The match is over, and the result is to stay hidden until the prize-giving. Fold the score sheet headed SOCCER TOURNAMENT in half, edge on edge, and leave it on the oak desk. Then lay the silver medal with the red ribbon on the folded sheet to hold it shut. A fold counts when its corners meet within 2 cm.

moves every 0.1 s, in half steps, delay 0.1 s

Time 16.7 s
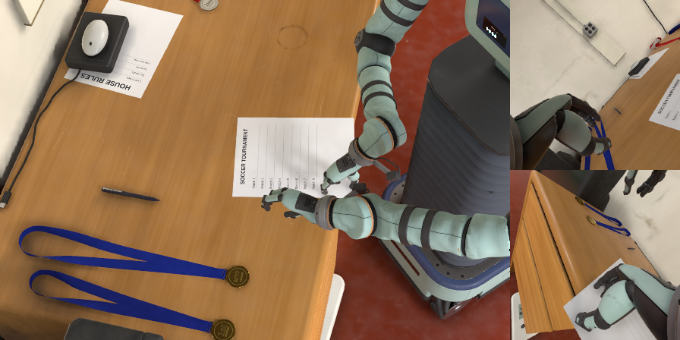C560 R528869453502600501402502478031t513510604i512570605m505537563e552840532 L495832423453586517581550470030t512482604i518439605m503439605e599783385

Ri502492500
hold
hold
R510482503495500506500t500505500i500493500
R519460505487500515500i500494500
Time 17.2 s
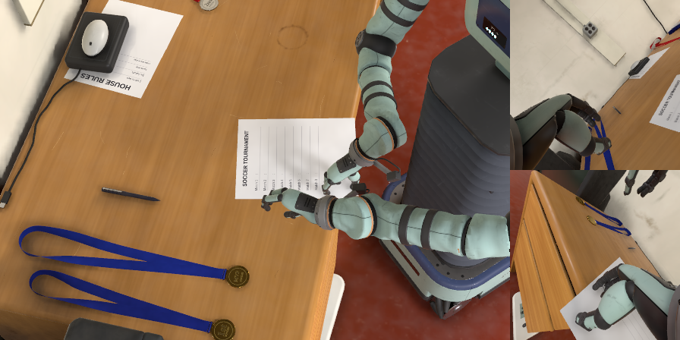C560 R528869453502600500402502479028t513511604i513566605m505537563e553840532 L495832423453586517581550470030t512482604i518439605m503439605e599783385

R524458515481500523500
R525470526478502526500i500497500e498506546
R526484535477502528500t501511499i501488498m500500498e493504555
R525494539477500528500t500501500i500498500m500500499e494502560
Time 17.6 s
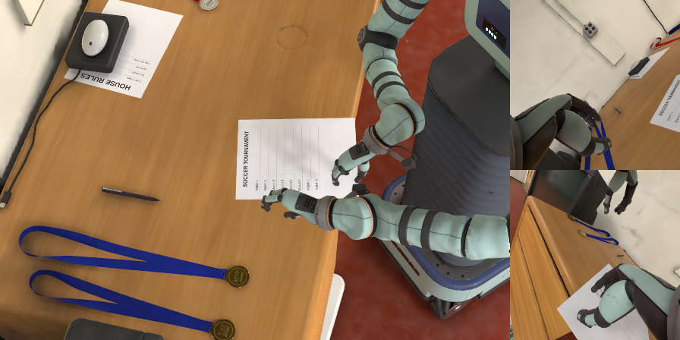C560 R532862456487598488403485480022t513515604i513562605m505537563e554842538 L495832423453586517581550470030t512482604i518439605m503439605e599783385

R525500539477500528500t500499500i500503500e496500557
R525502539478502529500i499506501m500500501e497498553
R525502539478502529500t500499500e501496548
R525500539476502529500e504496545
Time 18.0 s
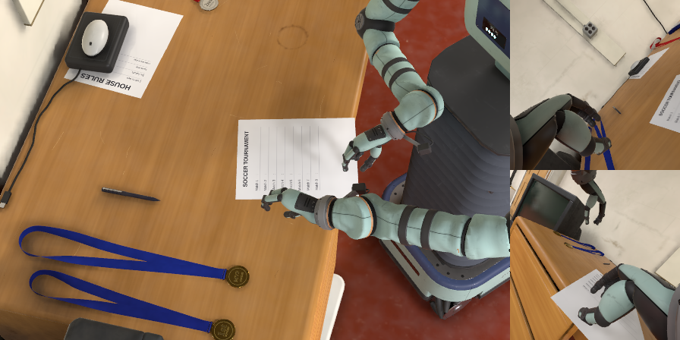C560 R537861463466590471409461485019t513517604i513560605m505537562e554842551 L495832423453586517581550470030t512482604i518439605m503439605e599783385

R525502539476502529500e505496541
R522506539478502529500
R519518537480502527500
R514534533481502523500
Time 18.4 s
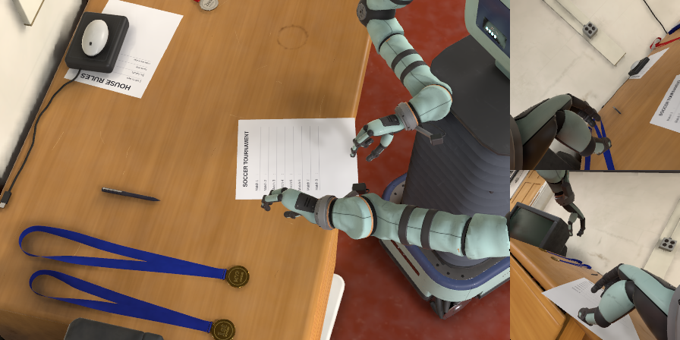C560 R541861471447574458420440495019t513517604i513561606m505537562e555842560 L495832423453586517581550470030t512482604i518439605m503439605e599783385

R497546519488500514500
R481548507
R469530503499500502500e497498503
R467510501
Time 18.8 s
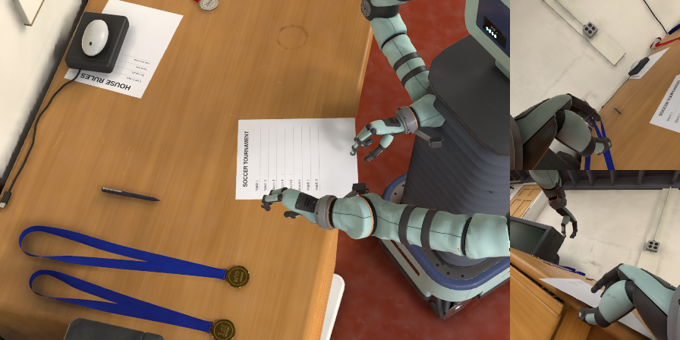C560 R540870475440563451427431501019t513517604i513561606m505537562e558842563 L495832423453586517581550470030t512482604i518439605m503439605e599783385

R480500502
hold
hold
hold
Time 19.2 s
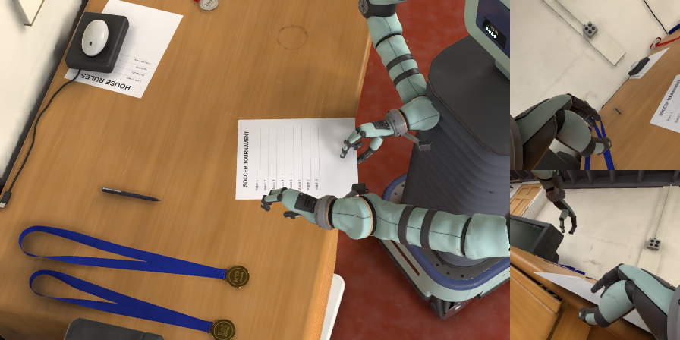C560 R536872475439563451427431502019t513517604i513561606m505537562e556841564 L495832423453586517581550470030t512482604i518439605m503439605e599783385

R502496501t500505500i500494500
R502494501
R502492501502500501500t500505500i500494500
R502492501t500504500i500494500
R502492501t500503500i501494500
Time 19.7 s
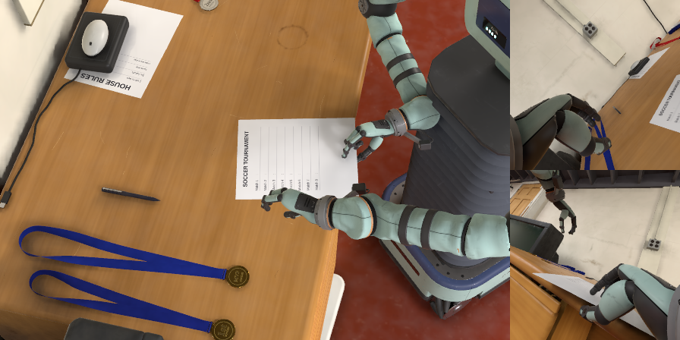C560 R536871476439563452428431501011t513522604i513555606m505537562e556841565 L495832423453586517581550470030t512482604i518439605m503439605e599783385

R502492501t500503500i501494500
Rt500503500i501494500
R502496501499498502500t499504500i500494500
Rt499504500i500494499
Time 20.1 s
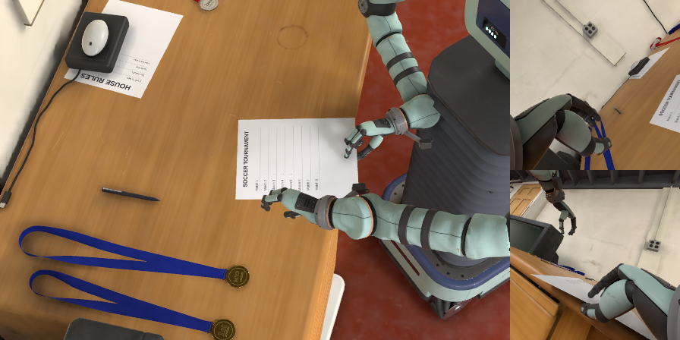C560 R536870476439563452428431501005t513525604i514549606m505537562e556841565 L495832423453586517581550470030t512482604i518439605m503439605e599783385

Rt500504500i501493499
Rt500504500i501494499
R500494500501500498500t500504500
R497480500501500493500t500505500i500496499
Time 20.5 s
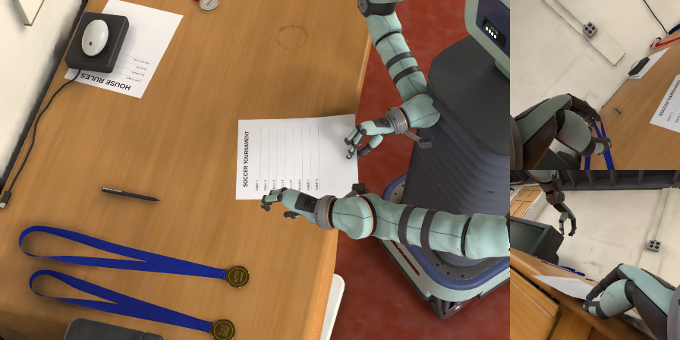C560 R536870476439562451428431501000t513529605i514543605m505537562e556841565 L495832423453586517581550470030t512482604i518439605m503439605e599783385

R492462501499500486500t500506500
R484448500500502479500t500507499
R479440500499502473500t500508499e477484512
R479444500500500469500t500506499i500498499e474484509
